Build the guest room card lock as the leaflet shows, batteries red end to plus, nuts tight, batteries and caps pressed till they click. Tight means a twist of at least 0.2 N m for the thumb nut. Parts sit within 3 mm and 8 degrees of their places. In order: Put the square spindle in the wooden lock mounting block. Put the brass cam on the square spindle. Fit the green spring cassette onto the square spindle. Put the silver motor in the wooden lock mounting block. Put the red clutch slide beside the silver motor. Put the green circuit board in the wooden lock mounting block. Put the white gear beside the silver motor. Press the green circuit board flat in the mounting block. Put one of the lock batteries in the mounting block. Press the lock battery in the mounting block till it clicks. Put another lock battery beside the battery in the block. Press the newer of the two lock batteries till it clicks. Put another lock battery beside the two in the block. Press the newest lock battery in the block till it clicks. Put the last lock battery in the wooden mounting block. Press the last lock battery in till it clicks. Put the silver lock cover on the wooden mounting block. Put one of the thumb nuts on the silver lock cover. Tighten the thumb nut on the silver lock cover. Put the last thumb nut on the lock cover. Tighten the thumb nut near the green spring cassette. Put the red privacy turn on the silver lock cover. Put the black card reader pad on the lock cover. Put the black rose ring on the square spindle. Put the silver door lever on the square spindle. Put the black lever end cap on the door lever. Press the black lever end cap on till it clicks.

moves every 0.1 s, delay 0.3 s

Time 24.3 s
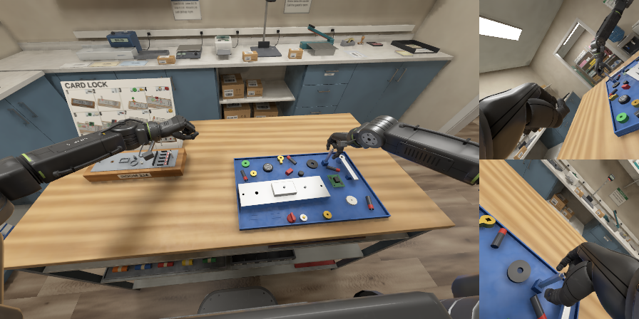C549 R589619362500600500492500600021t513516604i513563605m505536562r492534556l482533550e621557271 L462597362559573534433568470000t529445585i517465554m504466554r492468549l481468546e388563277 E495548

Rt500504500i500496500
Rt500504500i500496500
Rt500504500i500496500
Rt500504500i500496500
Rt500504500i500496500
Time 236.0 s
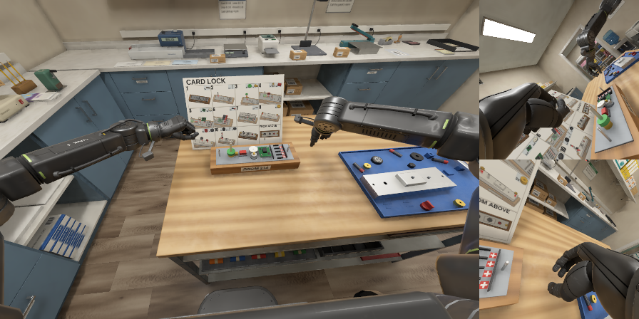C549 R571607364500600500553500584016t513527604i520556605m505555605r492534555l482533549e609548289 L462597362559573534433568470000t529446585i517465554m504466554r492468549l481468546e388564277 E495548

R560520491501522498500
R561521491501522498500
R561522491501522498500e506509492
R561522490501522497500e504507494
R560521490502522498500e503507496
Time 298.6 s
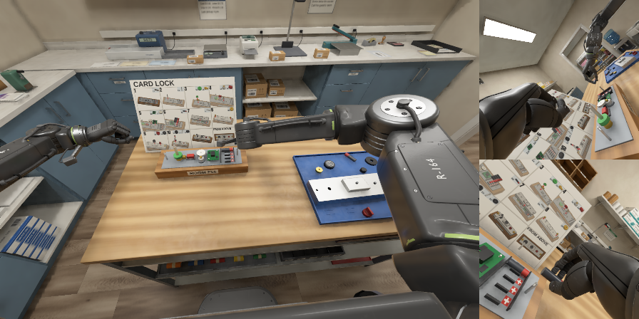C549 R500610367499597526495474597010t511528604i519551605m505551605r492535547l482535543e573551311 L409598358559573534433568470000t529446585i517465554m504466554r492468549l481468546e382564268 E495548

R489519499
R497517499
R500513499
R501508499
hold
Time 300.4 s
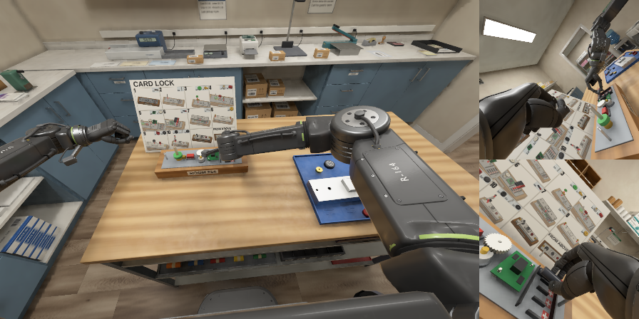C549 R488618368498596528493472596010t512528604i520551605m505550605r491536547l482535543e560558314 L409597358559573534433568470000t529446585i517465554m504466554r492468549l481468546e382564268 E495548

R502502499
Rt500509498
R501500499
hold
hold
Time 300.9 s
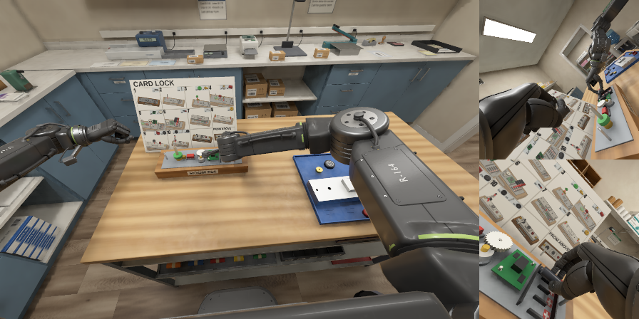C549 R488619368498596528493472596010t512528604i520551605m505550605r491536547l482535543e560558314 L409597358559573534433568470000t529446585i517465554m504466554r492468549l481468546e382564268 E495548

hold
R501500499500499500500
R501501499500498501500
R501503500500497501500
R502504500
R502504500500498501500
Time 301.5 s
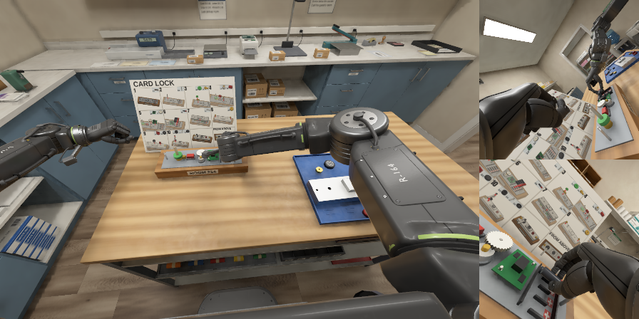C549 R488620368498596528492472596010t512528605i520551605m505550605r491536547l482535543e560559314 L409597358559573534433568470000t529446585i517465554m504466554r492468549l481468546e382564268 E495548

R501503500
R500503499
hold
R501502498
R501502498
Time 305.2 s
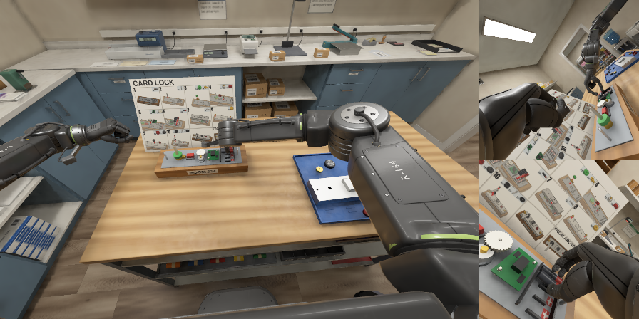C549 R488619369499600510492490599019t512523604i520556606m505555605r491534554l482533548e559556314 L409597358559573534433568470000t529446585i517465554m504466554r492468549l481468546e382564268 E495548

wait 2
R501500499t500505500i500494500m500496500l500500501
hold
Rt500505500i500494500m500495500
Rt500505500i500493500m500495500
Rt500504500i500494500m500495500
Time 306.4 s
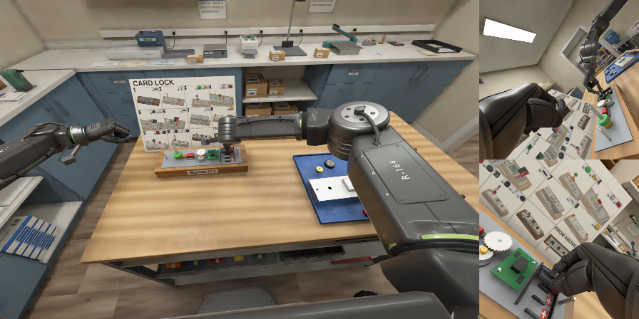C549 R488619369499600507492493599001t513532605i520544606m505547605r491534555l482533550e558555314 L409597358559573534433568470000t529446585i517465554m504466554r492468549l481468546e382564268 E495548

Rt501511496i498494498m500495497
Rr500500497l501500498
R501500499l501500498
R501501499r500500498
R501502499r500500498l500500498
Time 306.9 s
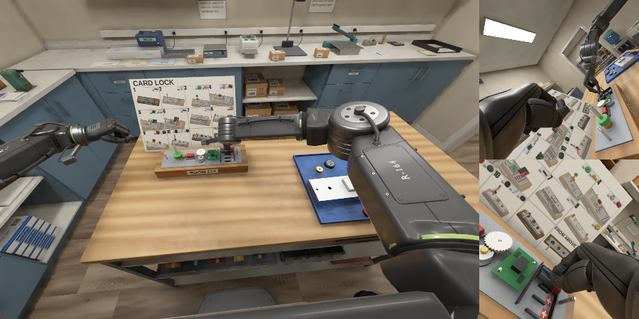C549 R488619369499600507492493599000t512536604i520542605m505543605r491534554l482533549e559555314 L409597358559573534433568470000t529446585i517465554m504466554r492468549l481468546e382564268 E495548

R501502499r500500498l500500498
R501502499r500500498
R501502499t501508497i499494498m499497499r500500498l500501498
R501503499t501506498r500501498
R501503499i499495498m500498499r500501499
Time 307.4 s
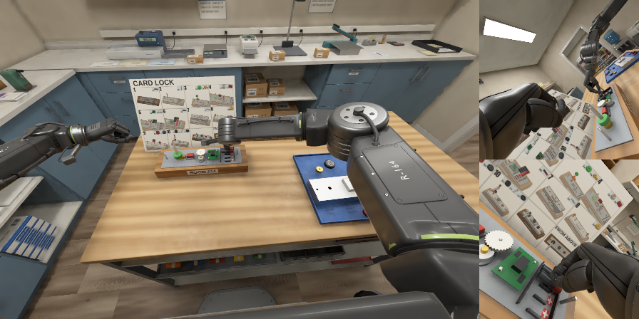C549 R488619369499600507492493599000t512537604i519542605m505542605r491534551l482533546e558556314 L409597358559573534433568470000t529446585i517465554m504466554r492468549l481468546e382564268 E495548

R501504499r500501500
R501504498i499497499m500498499l500500501
R500504498t501508497i499496498
R500504499
R500505499i499496498
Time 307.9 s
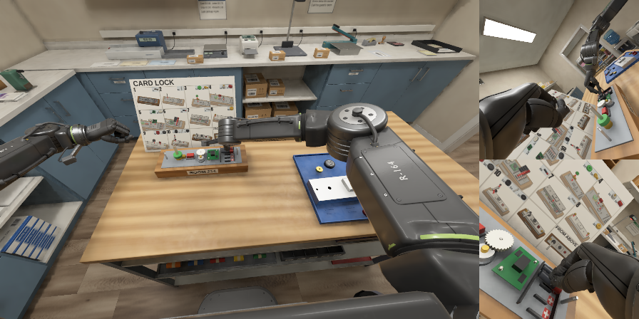C549 R488620369499600507492493599000t512535604i519540605m505542604r492535549l482534544e558556314 L409597358559573534433568470000t529446585i517465554m504466554r492468549l481468546e382564268 E495548

R501504499
R501504499
R501504499
R501505499
R501506499
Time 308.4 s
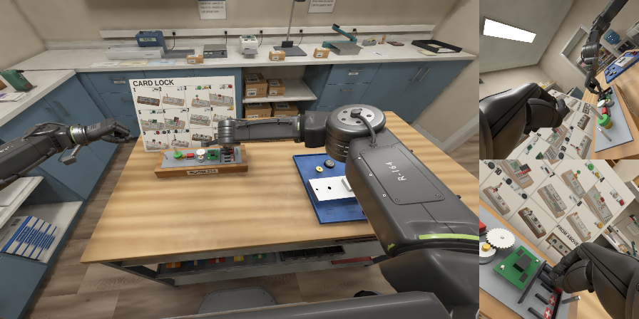C549 R487621369499600507492493599000t512536604i520541605m505542604r492535549l482534545e558557314 L409597358559573534433568470000t529446585i517465554m504466554r492468549l481468546e382564268 E495548

R501506499
hold
R501506499
hold
hold
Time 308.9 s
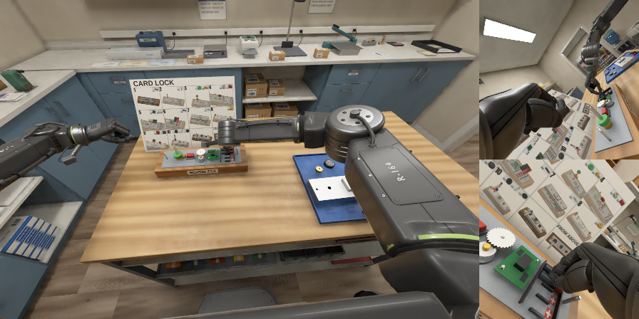C549 R487621370499600508492492599000t512536604i520540605m505542604r492535549l482534545e557557315 L409597358559573534433568470000t529446585i517465554m504466554r492468549l481468546e382564269 E495548

R501504499e497498500
R501502499e498498500
R501501499
R501498499
R501492499
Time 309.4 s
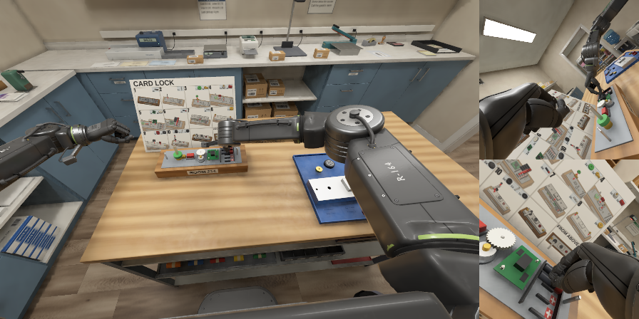C549 R487621370499600508492492599000t512536604i520540605m505541604r492535549l482534545e557557315 L409597358559573534433568470000t529446585i517465554m504466554r492468549l481468546e382564269 E495548

R501486499i499498499
R502486499t501508497i499497499m500497499
Rt502509497i498496499r500501499l500500499
Rt502510496m500496498
Rt501509497i498495498r500501498l500501498
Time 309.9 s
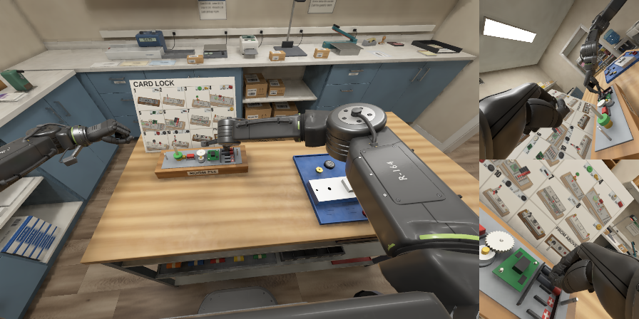C549 R487620369499600507492493599000t512536604i520541605m505542605r492535549l482534545e558556314 L409598358559573534433568470000t529446585i517465554m504466554r492468549l481468546e382564268 E495548

R501499499
hold
R503494498t501507497i499497498m500498498
R507486498t501499499i501505501m500504500r500499503l500500502
R510480498t500489500i501511501m500511500r500497505l501497504
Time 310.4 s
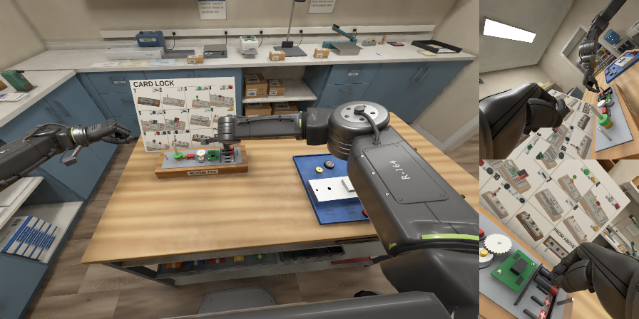C549 R488618369499600507492493599000t512537604i520541605m505542605r492536547l481535543e558555314 L409598358559573534433568470000t529446585i517465554m504466554r492468549l481468546e382564268 E495548

R511478498t500486501i500513500m500512501r500499504l500498504
R510481498
R507484499r500500502l500500501
R505488498l501500501
R503491498l501500501e499493500
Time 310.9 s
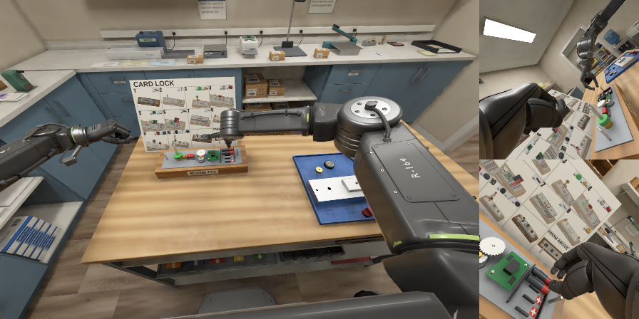C549 R490613369499600507492493599013t512527604i520552606m505553605r492534552l482533547e561553314 L409597358559573534433568470000t529446585i517465554m504466554r492468549l481468546e382564268 E495548

R503494498r500500502l500500501
Rl500500501
Rr500500502l500500501
Rl500500501
Rl500500501
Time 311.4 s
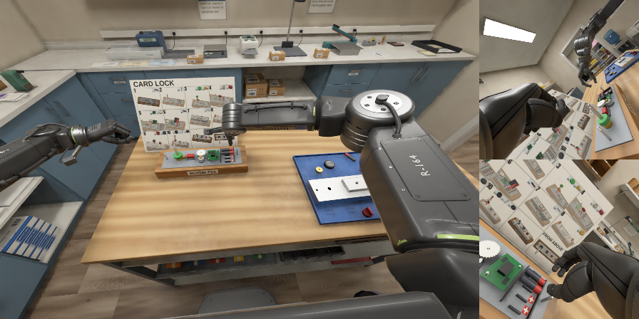C549 R492608368499600507492493599020t513523605i520556605m505555606r492534554l482533548e563549313 L409597358559573534433568470000t529446585i517465554m504466554r492468549l481468546e382564268 E495548

hold
R504499498500501500500
R520499498500504500500
R539499497500507500500
R555500497500509500500
R562501496500510500500e543497488
R564500496499511500500e543496486
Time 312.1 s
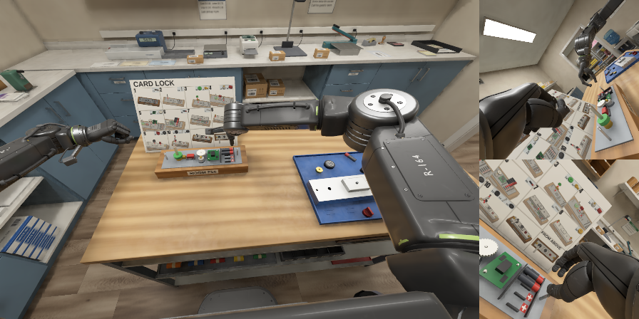C549 R494608368499600507494493600020t513523605i520556605m505555606r492534555l482533550e565549313 L409597358559573534433568470000t529446585i517465554m504466554r492468549l481468546e382564268 E495548

R565498495499511500500e543496483
R564498495499511499500e543498481
R564500495500511499500e540500480
R564501495500511499500e539500478
R565502494500511500500e538502476
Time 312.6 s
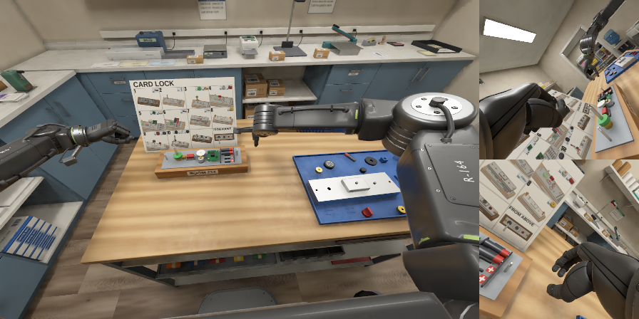C549 R518608367500600507508493599020t513523605i520556605m505555606r492534556l482533550e582548308 L409597358559573534433568470000t529446585i517465554m504466554r492468549l481468546e382564268 E495548

R565500493500511500500e538501473
R565500491499511500500e535502472
R564501492499511500500e532503472
R563503493499511500500e529504472
R562502494500511499500e526504473
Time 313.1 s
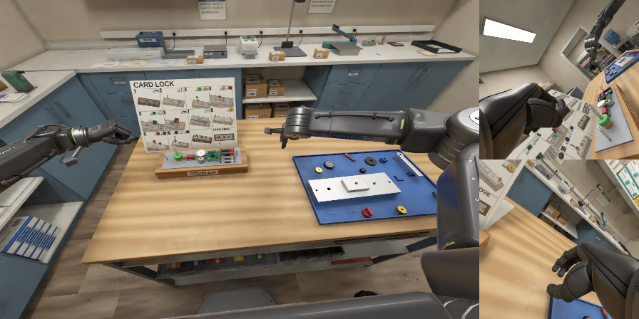C549 R544609365501600507523493597020t513523605i520556605m505555606r492534556l482533550e599549298 L409598358559573534433568470000t529446585i517465554m504466554r492468549l481468546e382564268 E495548

R562502495500511499500e524504473
R562500496500511499500e522504473
R563501497500511500500e519504475
R564501496500511500500
R564501494500512500500
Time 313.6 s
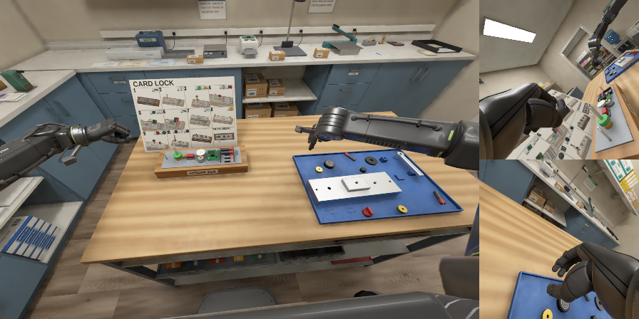C549 R570609363502600506538493592020t513523605i520556605m505555606r492534556l482533550e611549286 L409597358559573534433568470000t529446585i517465554m504466554r492468549l481468546e382564268 E495548

R561502488500515500500
R558502482500518499500
R555502478500521499500
R553502477500522500500
R553504477500523500500
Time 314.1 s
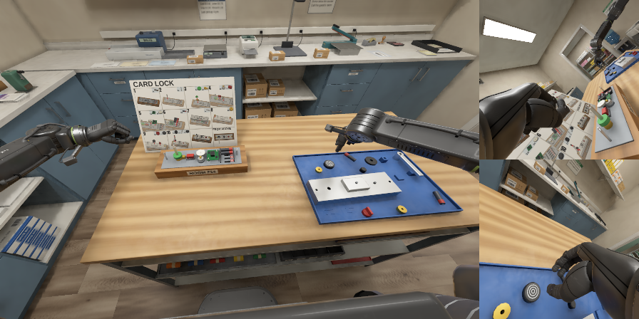C549 R595610360503600506553494585020t513523605i520556605m505555606r492534556l482533550e619551275 L409597358559573534433568470000t529446585i517465554m504466554r492468549l481468546e382564268 E495548

R552506477500522500500
R553506477499522500500
R554505476499522500500
R553504476499523500500
R552504476500523500500
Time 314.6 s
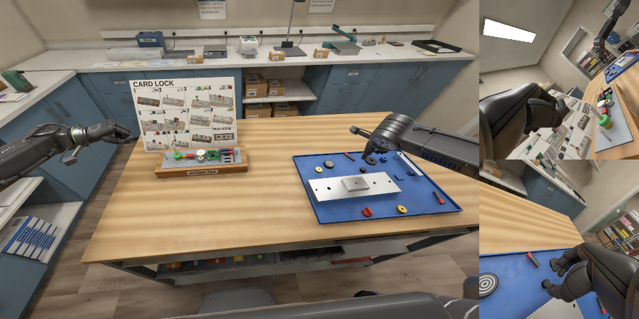C549 R617612352504600505576494565020t513523605i520556605m505555606r492534556l482533550e624554265 L409597358559573534433568470000t529446585i517465554m504466554r492468549l481468546e382564268 E495548

R552505476500523499500
R553506475500522499500
R554506475500522500500
R553504476500522500500
R553503476500522500500
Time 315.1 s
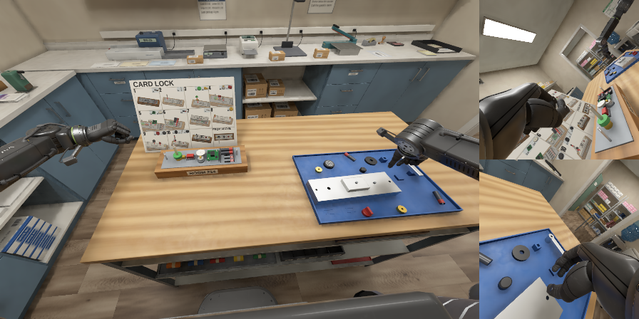C549 R638614342505600502593495537020t513523605i520556605m505555606r492534556l482533550e626555258 L409597358559573534433568470000t529446585i517465554m504466554r492468549l481468546e382564268 E495548

R553503476499522499500
R553503477500522500500
R553504477500522500500e497497512 Le501500501
R545507478500520500500
R535511479500517499500
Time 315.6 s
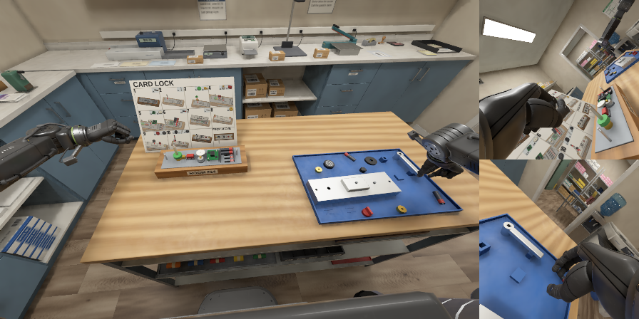C549 R660616333504600500600495507020t513523605i520556605m505555606r492534556l482533550e626556256 L409597358559573534433568470000t529446585i517465554m504466554r492468549l481468546e382564269 E495548

R525514479500514499500
R520516479500512499500
R513516485500508499500
R506516492
R501514498
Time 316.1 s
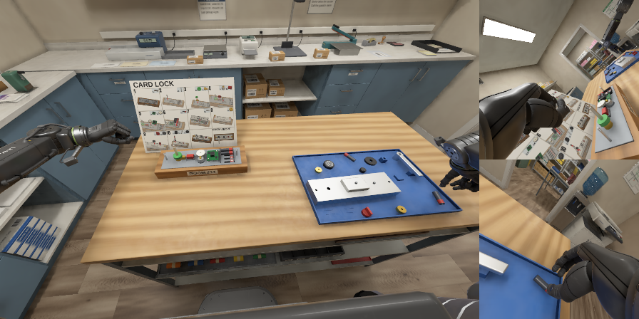C549 R676621324504600499598496482020t513523605i520556605m505555606r492534556l482533550e625556259 L409598358559573534433568470000t529446585i517465554m504466554r492468549l481468546e382564269 E495548

R499512499
R499509499
R499507499
R500505498
hold
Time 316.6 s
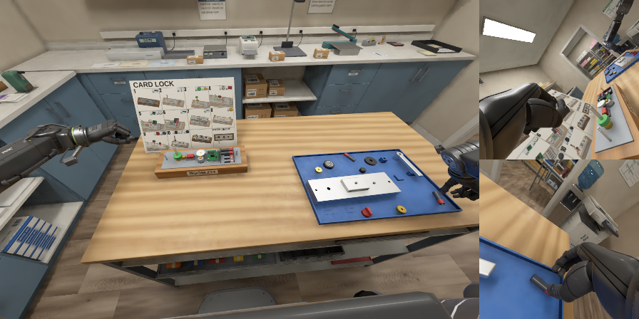C549 R679627321505600499597495477020t513523605i520556605m505555606r492534556l482533550e625558261 L409598358559573534433568470000t529446585i517465554m504466554r492468549l481468546e382564268 E495548

hold
R499499499
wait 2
R499501500
R498503501
R498504501
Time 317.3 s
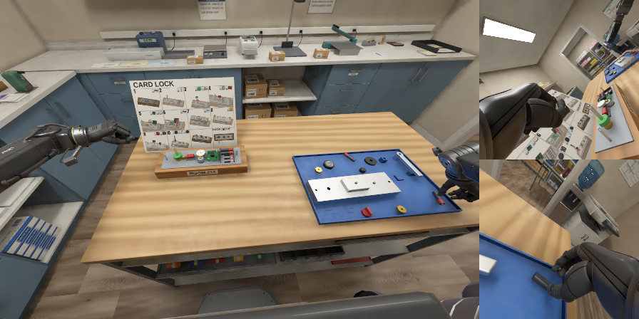C549 R679629321505600499597495477020t513523605i520556605m505555606r492534556l482533550e625558262 L409598358559573534433568470000t529446585i517465554m504466554r492468549l481468546e382564269 E495548

R498505501
R498505501
R499505500
R499505500
R500505500
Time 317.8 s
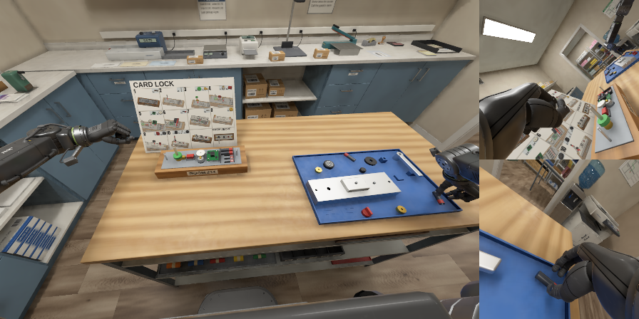C549 R678630322505600499597495477020t513523605i520556605m505555606r492534556l482533550e624559263 L409598358559573534433568470000t529446585i517465554m504466554r492468549l481468546e382564269 E495548

R500505500
R500505500
R500505499
R499504499
R499504499
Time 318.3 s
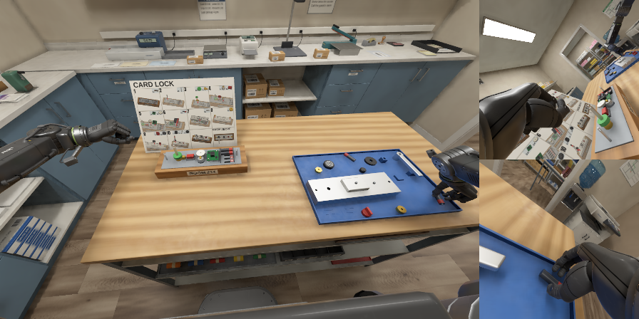C549 R678633323505600499597495477020t513523605i520556605m505555606r492534556l482533550e623559265 L409598358559573534433568470000t529446585i517465554m504466554r492468549l481468546e382564269 E495548

R500503499
R500502499
R500501499
hold
hold
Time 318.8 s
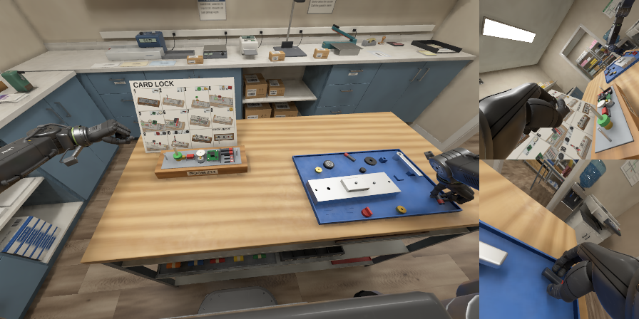C549 R678635323505600499597495477020t513523605i520556605m505555606r492534556l482533550e623560266 L409598358559573534433568470000t529446585i517465554m504466554r492468549l481468546e382564269 E495548

hold
hold
R499500499
R498500499
Rt500499500
hold
R499500499
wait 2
Rt500503501i500495500m500494500
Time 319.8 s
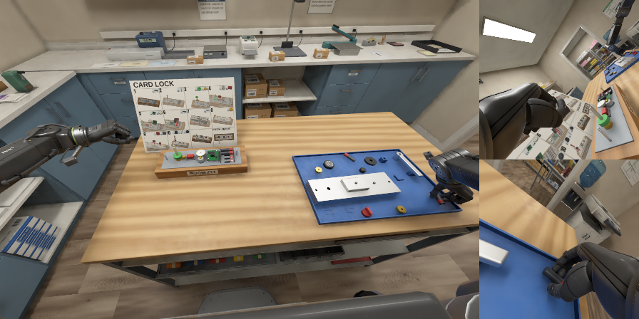C549 R678636323505600499597495477019t513524604i520556605m505555606r492534556l482533550e623560266 L409598358559573534433568470000t529446585i517465554m504466554r492468549l481468546e382564269 E495548

hold
Rt500504500i500495500m500494500
Rt500504500i500495500m500498500
Rt500503499i500499500m500498499
Rt500508498i499498499m500496498r500500499
Rt501512496i499496498m499494497r500500497l501500498
Rt501513496i499495498
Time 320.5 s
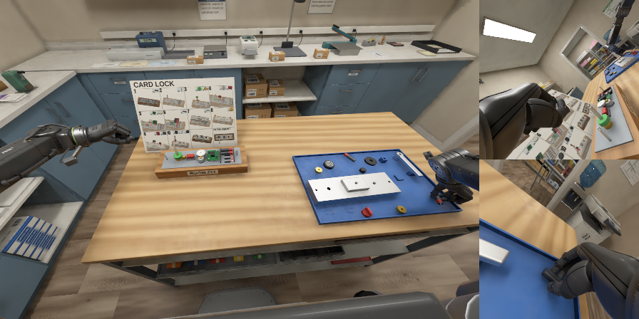C549 R678635323505600499597495477012t513526605i520551606m506551606r492534556l482533550e623560266 L409598358559573534433568470000t529446585i517465554m504466554r492468549l481468546e382564269 E495548

hold
Rm500494498r500500498l500500498
Rr500500498
R500499499r500500498l500500498
R500497498
R500495498r500500498l501501498
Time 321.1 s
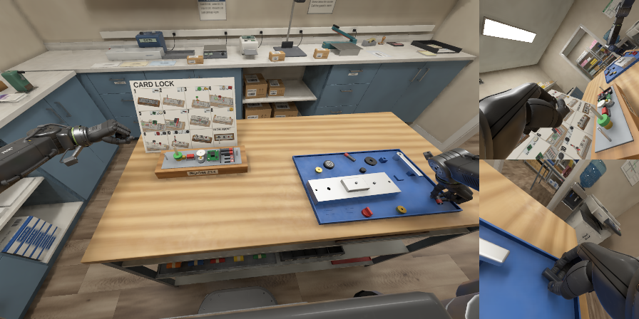C549 R678636323505600499597495477010t513527605i520550605m505550605r492534552l482533547e623560266 L409598358559573534433568470000t529446585i517465554m504466554r492468549l481468546e382564269 E495548

R500493498
R499489498
R499485498r500501498l500500499
R500482498
R499481500500499500500
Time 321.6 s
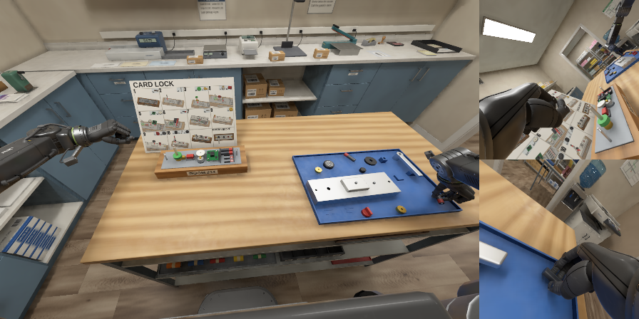C549 R678634323505600499597495477010t513527605i520550605m505550606r492534549l483534544e623560265 L409598358559573534433568470000t529446585i517465554m504466554r492468549l481468546e381564268 E495548

R492478504500496500500
R485474509500492500500
R480470512500489499500
R477469513501488499500
R468475516501484499500
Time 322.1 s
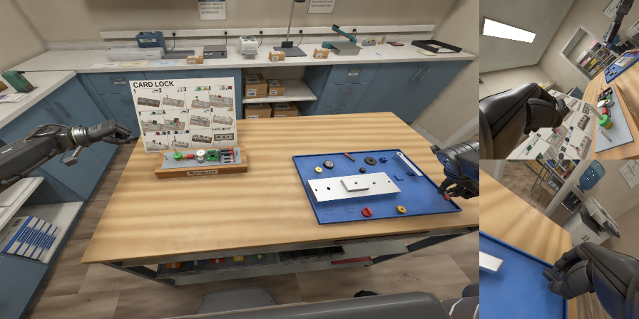C549 R677627323505600499598495479010t513527605i520550605m505550606r492535548l482534544e624558262 L409598358559573534433568470000t529446585i517465554m504466554r492468549l481468546e382564269 E495548

R457483518501481499500
R447490520501478499500
R442492521501477499500
R440494523501477499500
R438495524501477499500
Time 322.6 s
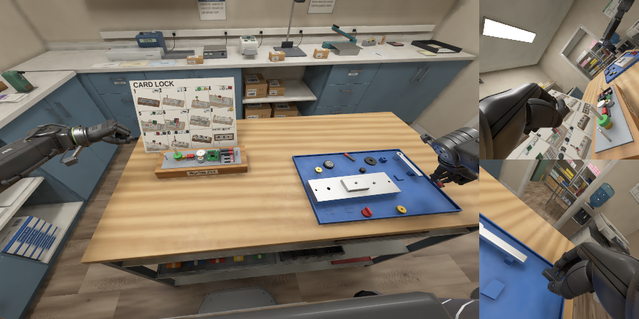C549 R665617330507600501600493500010t513527605i520550605m505550606r492535548l482534544e626556256 L409598358559573534433568470000t529446585i517465554m504466554r492468549l481468546e382564269 E495548

R438495524501477499500
R438495523501477499500
R439495522501476499500e496495515 Le500500502
R439496522500477499500
R440494524501476499500
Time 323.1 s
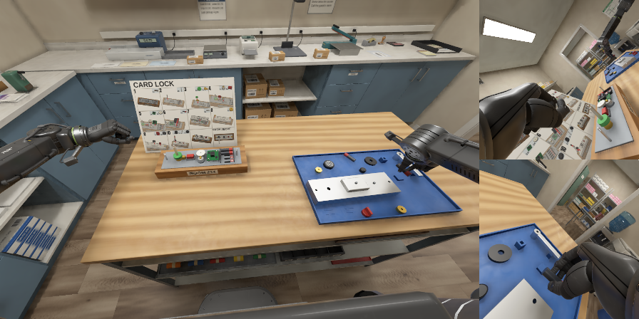C549 R641615340508600504595491531010t513527605i520550605m505550606r492535548l482534544e626556256 L409598358559573534433568470000t529446585i517465554m504466554r492468549l481468546e382564269 E495548

R441493524501477499500
R441491524501477499500
R440490522501477498500
R439490520501477498500
R438492518501477499500
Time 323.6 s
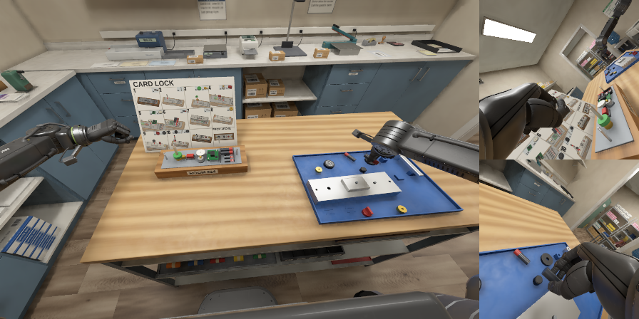C549 R616612350509599508579488560010t513527605i520550605m505550606r492535548l482534544e624554263 L409597358559573534433568470000t529446585i517465554m504466554r492468549l481468546e382564269 E495548

R437495513501479499500
R434498507502482500500e484494528
R433499503502484500500
R433498502502485500500
R433497502502485500500
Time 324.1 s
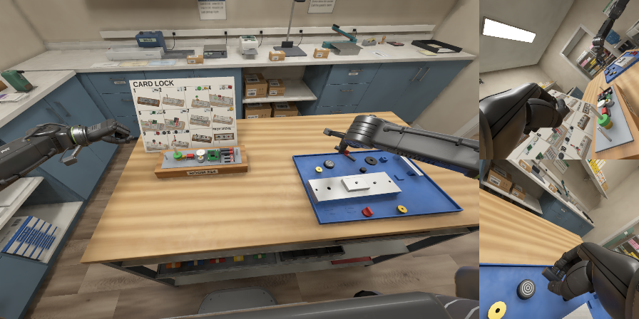C549 R594609358508599511559486580010t513527605i520550605m505550606r492535548l482534544e620552273 L409597358559573534433568470000t529446585i517465554m504466554r492468549l481468546e382564268 E495548

R433497503502486500500
R434499502503486500500e472496533
R434500502503486500500
R434501502503485500500
R434501503502485500500
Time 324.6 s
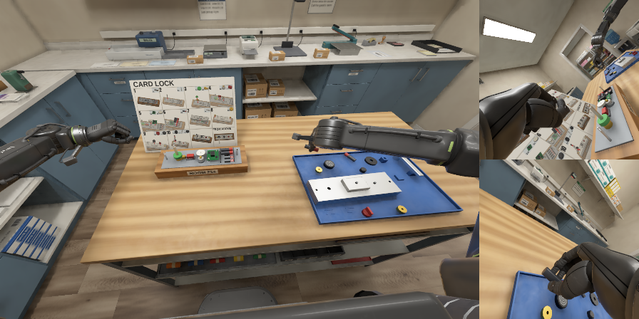C549 R564609360506599516539483591010t513527605i520550605m505550606r492535548l482534544e612551285 L409597358559573534433568470000t529446585i517465554m504466554r492468549l481468546e382564268 E495548

R434500503502486500500e462499531
R435499502502486500500e460498529
R435498502503486500500e459498527
R435498502503485500500e459501524
R435498504503485500500t500511497r499501499l500501499e457502522
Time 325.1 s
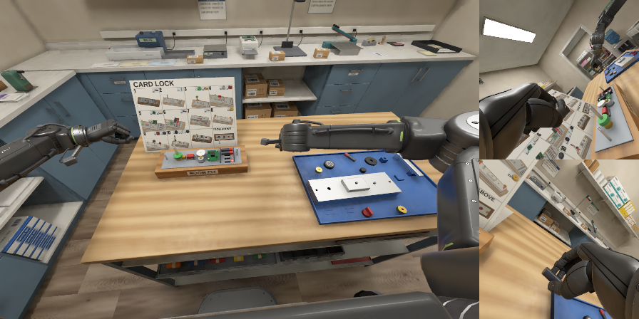C549 R537610361503598520520480596010t513527605i520550605m505550606r492535548l482534544e599550298 L409598358559573534433568470000t529446585i517465554m504466554r492468549l481468546e382564268 E495548

R435500504502486500500e454504521
R439501503503489500500e455505518
R444502501503491500500e457506515
R448504499503493500500e458508512
R452504499503495501500e459508510
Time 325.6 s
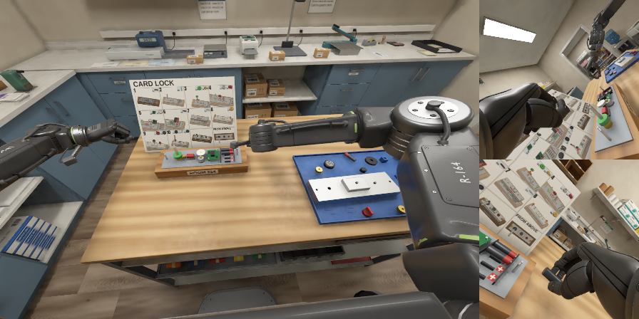C549 R510609363500597523500477597010t513527605i520550605m505550606r491535547l482535543e582550308 L409597358559573534433568470000t529446585i517465554m504466554r492468549l481468546e382564268 E495548

R465502499503497501500
R481500499502498501500
hold
hold
hold
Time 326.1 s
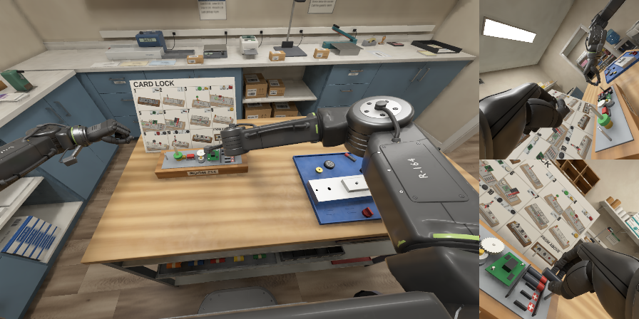C549 R491611364498596527492473596010t513527605i520550605m505550606r491535547l482535543e566553313 L409598358559573534433568470000t529446585i517465554m504466554r492468549l481468546e382564268 E495548

hold
hold
hold
R503499499
hold
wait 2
